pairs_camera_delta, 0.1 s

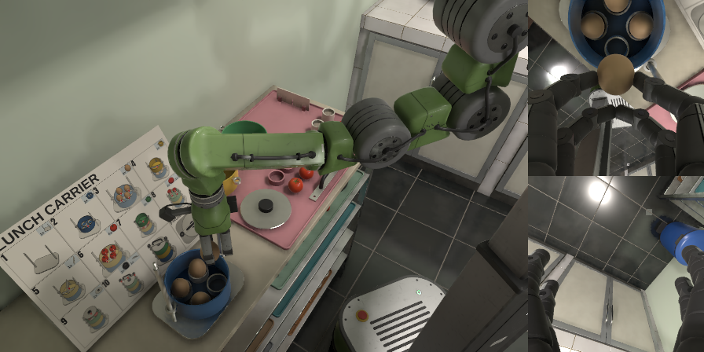R 754 -333 1237, 0 70 72, -100 -4 4, 126, tips 18 -74 147, 18 74 147, -18 74 147, -18 -74 147. L -92 141 813, 5 70 71, -16 -69 70, 29, tips 18 22 146, 18 -24 146, -18 -6 141, -18 6 141. Base. Camera 859, 0 -69 -72

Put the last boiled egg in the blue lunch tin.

R: position x=-1 y=+0 z=+0 index index_x=+0 index_y=+0 index_z=+0 middle middle_x=+0 middle_y=+0 middle_z=+0 ring ring_x=+0 ring_y=+0 ring_z=+0 | L: position x=+0 y=+25 z=+25 rotation rx=-0.1 ry=-0.5 rz=+0.2 grip=-15 thumb thumb_x=+0 thumb_y=-17 thumb_z=-6 index index_x=+0 index_y=+25 index_z=-9 middle middle_x=+0 middle_y=+7 middle_z=-4 ring ring_x=+0 ring_y=-7 ring_z=-4 | base forward=+0 left=+0 turn_left=+0.0
